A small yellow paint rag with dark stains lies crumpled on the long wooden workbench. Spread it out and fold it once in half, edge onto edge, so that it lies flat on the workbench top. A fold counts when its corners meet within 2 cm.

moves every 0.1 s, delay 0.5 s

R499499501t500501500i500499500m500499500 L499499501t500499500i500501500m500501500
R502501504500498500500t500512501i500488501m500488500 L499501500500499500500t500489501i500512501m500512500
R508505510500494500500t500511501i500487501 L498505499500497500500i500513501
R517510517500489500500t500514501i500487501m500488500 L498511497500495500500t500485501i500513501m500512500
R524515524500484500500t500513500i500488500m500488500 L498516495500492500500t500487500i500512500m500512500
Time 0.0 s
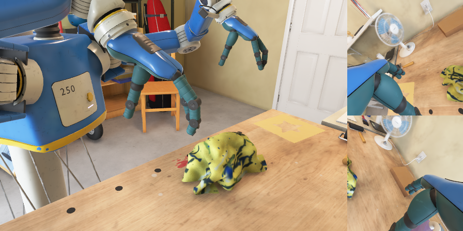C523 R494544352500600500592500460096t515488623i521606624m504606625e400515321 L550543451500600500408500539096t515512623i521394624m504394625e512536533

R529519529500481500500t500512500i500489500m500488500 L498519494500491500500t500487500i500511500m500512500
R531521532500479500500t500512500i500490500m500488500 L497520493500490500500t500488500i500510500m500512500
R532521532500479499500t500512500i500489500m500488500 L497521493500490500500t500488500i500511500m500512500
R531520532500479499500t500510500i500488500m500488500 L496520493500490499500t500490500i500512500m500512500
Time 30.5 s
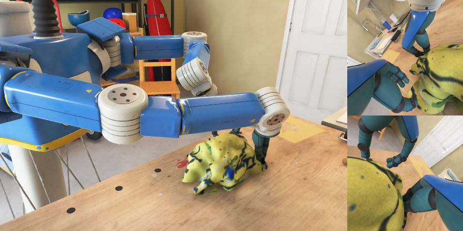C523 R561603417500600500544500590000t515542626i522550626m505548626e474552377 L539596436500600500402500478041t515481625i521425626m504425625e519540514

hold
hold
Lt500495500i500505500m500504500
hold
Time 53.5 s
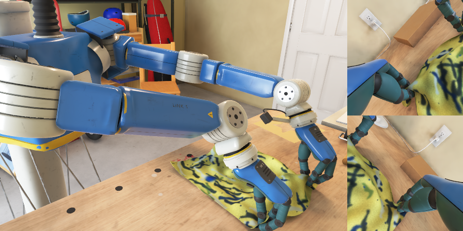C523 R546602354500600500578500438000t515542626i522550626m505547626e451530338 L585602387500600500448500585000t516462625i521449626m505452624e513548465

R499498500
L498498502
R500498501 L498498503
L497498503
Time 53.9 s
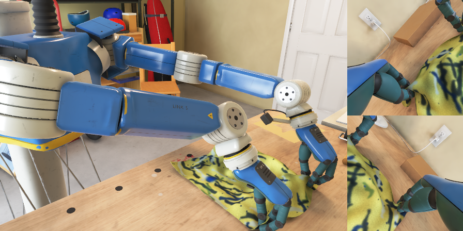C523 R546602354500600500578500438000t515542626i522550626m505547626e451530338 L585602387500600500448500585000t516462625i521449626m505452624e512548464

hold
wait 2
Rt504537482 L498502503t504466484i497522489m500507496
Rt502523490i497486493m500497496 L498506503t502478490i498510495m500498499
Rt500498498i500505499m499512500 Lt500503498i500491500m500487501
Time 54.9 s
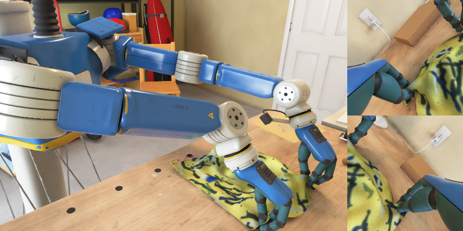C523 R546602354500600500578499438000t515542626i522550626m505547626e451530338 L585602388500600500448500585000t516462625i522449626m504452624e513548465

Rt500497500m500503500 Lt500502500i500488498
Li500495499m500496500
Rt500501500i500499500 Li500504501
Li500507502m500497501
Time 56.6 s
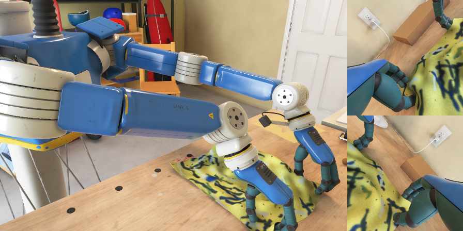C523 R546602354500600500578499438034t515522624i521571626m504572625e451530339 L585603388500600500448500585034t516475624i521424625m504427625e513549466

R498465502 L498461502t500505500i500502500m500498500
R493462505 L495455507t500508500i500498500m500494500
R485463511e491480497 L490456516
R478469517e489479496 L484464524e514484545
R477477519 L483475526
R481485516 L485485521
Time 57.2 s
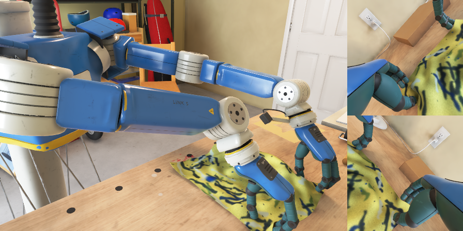C523 R546598354500600500578499438034t515522624i521571626m504572625e450528338 L585600388500600500448500585034t515475624i521425625m504428625e514548467

R489493509 L491493512
R496497503501500501500
hold
hold
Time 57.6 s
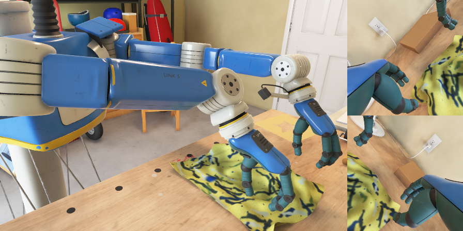C523 R542585357501600500578499438034t515522624i521571626m504572625e447521337 L582585393501600500448500585045t515483624i521423625m504423625e518541478

hold
hold
hold
L500498500
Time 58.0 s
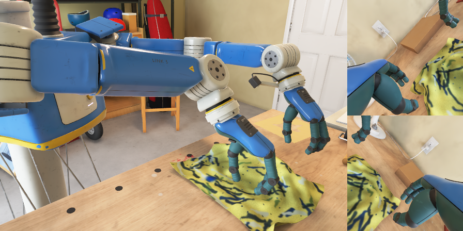C523 R537582361500600500578499438034t515522624i521571626m504572625e444518336 L578581398500600500448500585046t515483624i521423625m504422625e520539487

hold
hold
hold
L493498510500502500500t500497500i500502500m500502500
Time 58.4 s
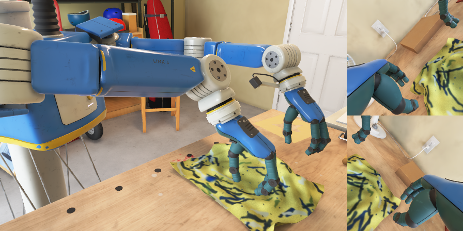C523 R537582361500600500578500438034t515522624i521571626m504572625e444518336 L579582398500600500448500585046t515483624i521423625m504422625e520539487

L487498520500504500500t500496500i500504500m500504500
L480497534500506500500t500496500i500505500m500504500
L474495542500508500500i500501500m500500501
L470496548500510500500t500490498i500506499m500502499
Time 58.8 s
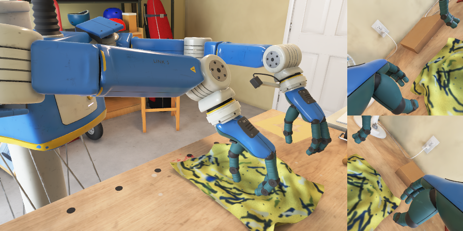C523 R537582361500600500578500438034t515522624i521571626m504572625e444518336 L579581398500600500448500585046t515483624i521423625m504422625e520539487

L467498549500511500500t500497500i500502500m500501500e493500557
L465500547500511501500t500491498i500507499m500504499e489499553
L463503545500511501500t500505501i500498501m500501501e486500551
L463505541500511501500e484501546
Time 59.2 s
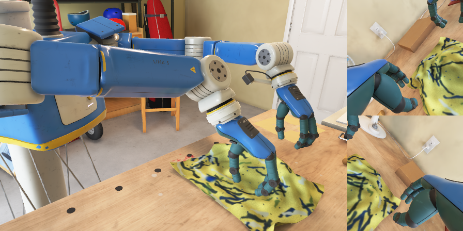C523 R537582361500600500578500438034t515522624i521571626m504572625e444518336 L574581406500600500453500588038t515480624i521427625m504426625e520540495

L464507538500511501500
L470506529500510501500
L478504521500507501500
L488501511
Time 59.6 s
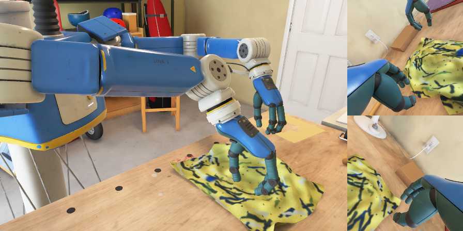C523 R537582361500600500578500438034t515522624i521571626m504572625e444518336 L562581424501600500465500594028t515473623i521431625m504428625e518540518

hold
L498499500
L499499499501501500500
hold
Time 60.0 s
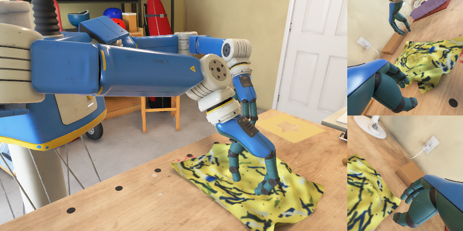C523 R537582361500600500578500438034t515522624i521571626m504572625e444518336 L550584437501600499478501597036t515479624i521428626m504428626e512540534

hold
hold
hold
hold
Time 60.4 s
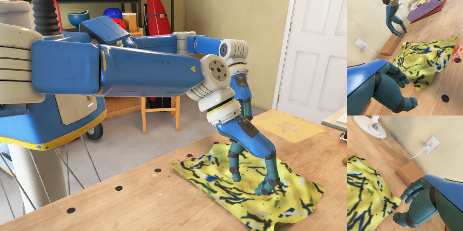C523 R537582361500600500578500438034t515522624i521571626m504572625e444518336 L549584439500600500479500598036t515479624i521428626m504428626e510540537

L499499499
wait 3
R508499505499497499500t500505500i500495500m500495500 L498499499
R518500512498493498500 L498500499500502500500
R532500520498489496500i500494500m500495500 L497503500501503500500
R541501525497486495500t500504500i500494500m500495500 L497504501501504501500
R547501528497484494500t500504500i500494500m500495500e530511527 L497505501501505500500
R549501530497483494500t500504500i500494500m500495500e530513530 L497505500501505500500
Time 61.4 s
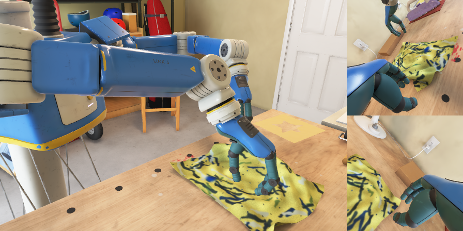C523 R537582361500600500578500438034t515522624i521571626m504572625e445518336 L549585439500600500480500598036t515479624i521428626m504428626e511540537

R549501529497483493500t500504500i500494500m500495500e528515531 L497506500502505500500
R548503529498483492500t500504500m500495500e527518532 L496506500502505500500
R547507526498485492500t500504500m500495500 L497508500
R545511525498487492500t500504500 L497511499501502500500
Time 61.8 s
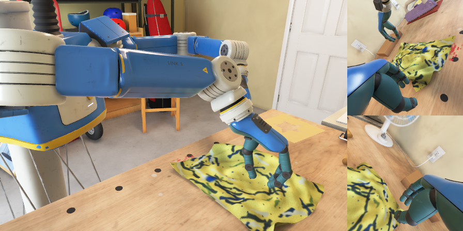C523 R548582367504600498585496448023t515527624i521565626m504566625e451521341 L548586438500600501483499599036t515479624i521428626m504428626e511541536

R541516523498489491500t500502499i500498499m500499499 L498514499
R537519520499490491500t500507498i500495498m500498499 L498516498
R526524513499493493500t500502500i500498500m500499500 L499517496
R517528508t500505499i500497499m500498500 L499519493
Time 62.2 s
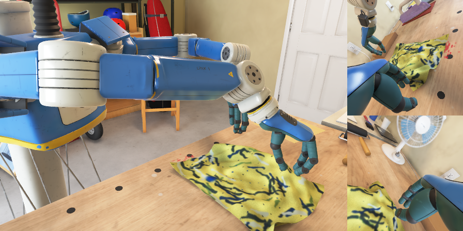C523 R567583377512599496594487468011t515532624i521558626m504559626e462526352 L547588439500600503490497599036t515479624i521428626m504428626e511542535

R508529503t501508497i500495498m500497499 L499518491
R503526501t499499501i500503501m500501501 L499516492
R499520500i500504501m500502500 L499513495
R498515500500499499500 L498511498
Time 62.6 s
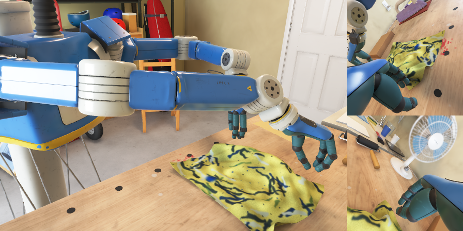C523 R584589386522598496596478483004t516537624i521555625m504556625e471535365 L547594439500600504491496600036t515479624i521428626m504428626e511545535

R497508499m500501500 L498506500
Rt500498500
hold
Rt500495501
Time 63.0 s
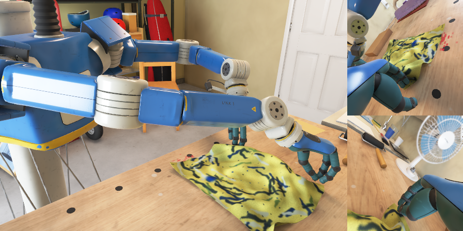C523 R589600388525597496596475486000t516541623i521553624m504554625e473544373 L547601436500600504491496600036t515479624i521428626m504428626e512548532

Li501499500
Rt500494502 L499503504
Rt500493502 L498503511501498501500
L497503518501497501500
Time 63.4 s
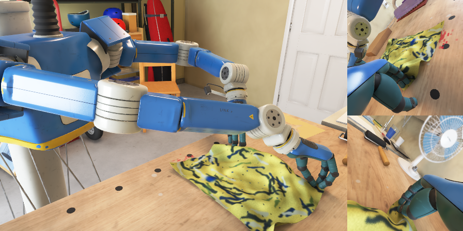C523 R589603389526596496596474487000t515541624i521556625m504556625e473547374 L547603436500600503491497600036t515479624i521428625m504428625e512550532

Rt500492502 L497503522501496500500
L497503524501496500500e490492519
Rt499491502 L496503524501496500500
L496503523501496501500i500502500m499500499
Rt499490503 L496503523501496501500
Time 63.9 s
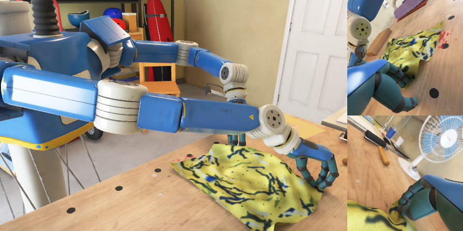C523 R589603388526596496596474487001t515540623i521556625m504556625e473547374 L547603437500600503491497600037t515479624i521427625m504428625e512550533

L496502522501496501500
Rt499490503 L497502522502497500500i500503500m500500501
L497502516502498500500m501500501
Rt499489502 L499502510i499503500
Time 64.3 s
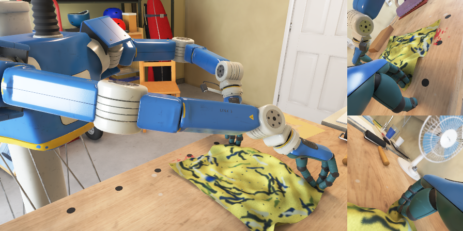C523 R589603388526596496596474487001t516540623i521556625m504556625e473547374 L546603445500600502486498599037t515479624i522426625m504428625e508547541

L499503503501499501500i499503500
hold
Li500504499
Rt499490502
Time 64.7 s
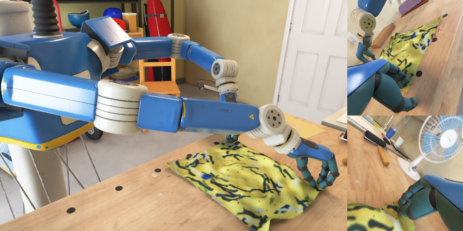C523 R589603388526596496596473487002t515539624i521556625m504556625e473547374 L545603452500600502481498598037t515479624i522426625m503428625e504545547

R498503499t499483502i500507500m500506500 L500501501
R497494499t499472501i500515501m500514500e500492498 L499493501i500502500
R494484500500501501500t499470500i500514500m500514500 L499482501
R487472501501502502500t500473498i500509500 L499472498500499500500i500498501
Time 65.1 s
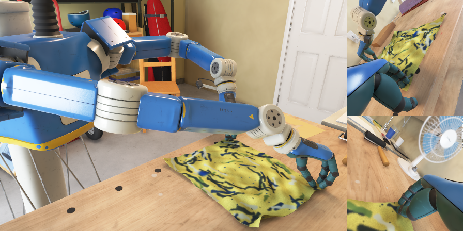C523 R589603388526596496596473487003t515538624i521556625m504556625e473547374 L544603455500600502480498598037t515479624i521427626m504428625e503544549

R479462502501503503500t500493499 L499468495500498499500
R466459503501506505500t500509500 L498472490499496499500i500498500
R456465505501508507500t500514500 L498479486498495499500
R448474508502510509500t501512500e484466475 L498487486498495500500
R445481510502511509500 L499492489498496500500
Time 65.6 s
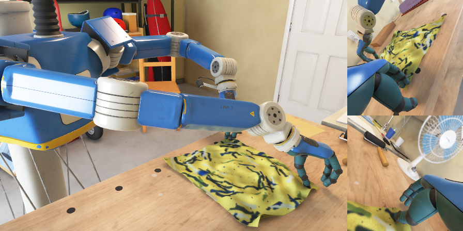C523 R589601388525597496596474487035t515518625i521568626m504568625e473544372 L545601455499600503480497598035t515479624i521430625m504428625e502543549

R442490513502511507500 L499495494499497500500
R441495515502511505500t500501500
R440499516502511505500e487485486
R440500516501510505500e489485490
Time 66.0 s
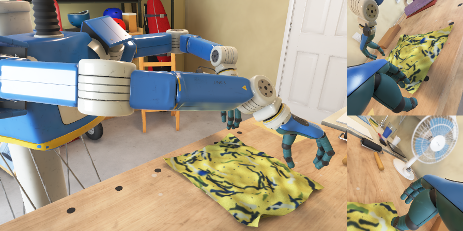C523 R578588390520598496596479480040t514516625i521571625m504571625e469532362 L545592452500600502475498597036t515479624i521428625m504428625e503539548

R440500517501510505500e491486493
R440501517502511505500e493490494 L499498500
R440500516502511504500e494491496
R439501516502511504500e495492497
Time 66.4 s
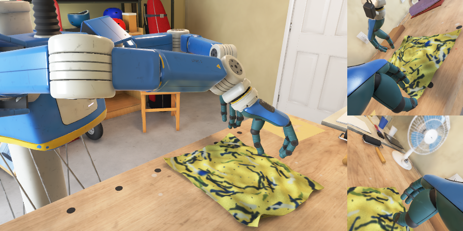C523 R557583395512599496593488466034t515522624i521571625m504571625e463523354 L545590449500600500471500596036t515479624i521428625m504428625e504539547

R440501516502510504500e498495501
R442503517502510504500e500495502
R446507518501510504500e506500508
R452511518501509503500e509502512
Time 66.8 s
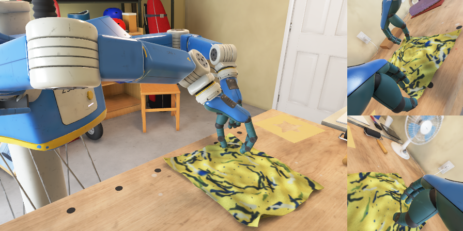C523 R536584401506600497588493454034t515522624i521571625m504571625e458518350 L545590449499600500471500596036t515479624i521428625m504428625e504539547

R462512516500507502500
R473510512500505501500
R485505507
L499498499
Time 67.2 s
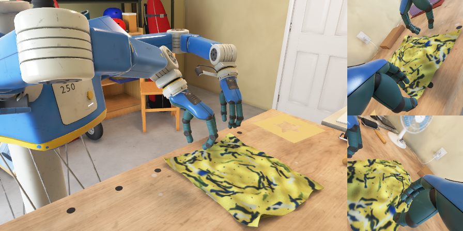C523 R514585408502600499582498442034t515522624i521571625m504571625e457515349 L545590449500600500471500596036t515479624i521428625m504428625e504539547

hold
hold
hold
hold
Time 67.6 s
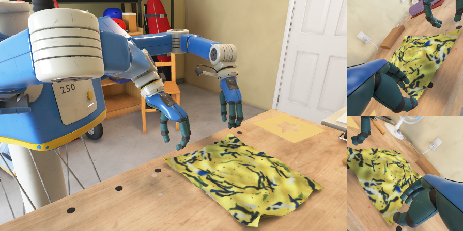C523 R499589414500600500576499435034t515522624i521571625m504571625e460516353 L545590449500600500471500596036t515479624i521428625m504428625e504539547

hold
R498499499
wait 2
R499499499
hold
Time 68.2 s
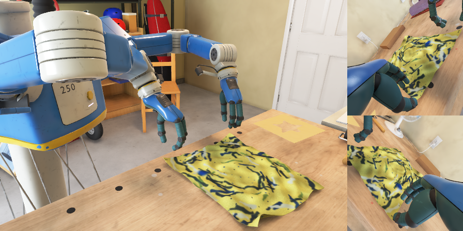C523 R498589415500600500575500434034t515522624i521571625m504571625e461516354 L545589449500600500471500596036t515479624i521428625m504428625e504539547

hold
R499506500500501500500 L499506496500499499500t500501500i500498500m500498500
R499514501500503500500 L500514492500497499500
R499521501 L500521491500497500500
R499522500500502499500 L501522493e505508493
R499521500 L500520496500499500500
R498518500 L498517498
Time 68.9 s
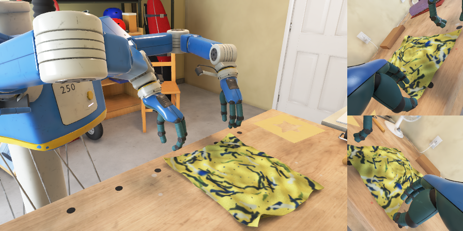C523 R498590415500600500575500434034t515522624i521571625m504571625e460516354 L545590449500600500471500596036t515479624i521428625m504428625e504539547

R498516500 L497515499
R498513499 L498513500
R499508499 L499508500
hold
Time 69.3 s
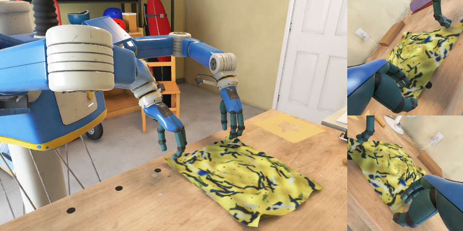C523 R498597415500600500573500432034t515522624i521571625m504571625e463521355 L545598447499600500468500595039t515480624i521426625m504426626e505543545

hold
hold
hold
Rt500505500i500496500m500495500 Lt500495500i500504500m500505500
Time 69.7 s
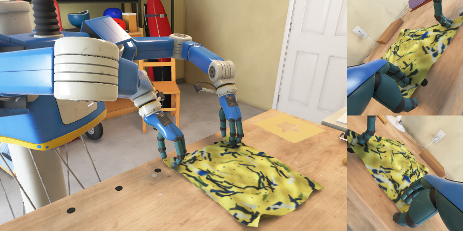C523 R498603415500600500573500432034t515522624i521571625m504571625e464525356 L545603446500600500468500595039t515480624i521426625m504426625e506545544

hold
Ri500495500 Lt500495500i500504500m500505500
Rt500505500i500495500m500495500 Lt500496500i500504500m500505500
Rt500505500i500495500m500495500 Lt500496500i500504500m500505500
Rt500505500i500495500m500495500 Lt500496500i500504500m500505500
Rt500506500i500495500m500495500 Lt500496500i500504500m500505500
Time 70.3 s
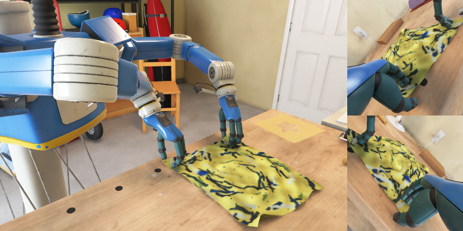C523 R498603415501600500573499432031t515523624i521570625m504569625e465526356 L545603446500600499468501595035t515478624i521428625m504428625e506545545

Rt500507499i500495500m500495500 Lt500496500i500504500m500505500
Rt500508499i500495500m500495500 Lt500496500i500504500m500505500
Rt500508499i500495500m500495500 Lt500496500i500504500m500505500
Ri500495500m500495500 Lt500495500i500504500m500505500
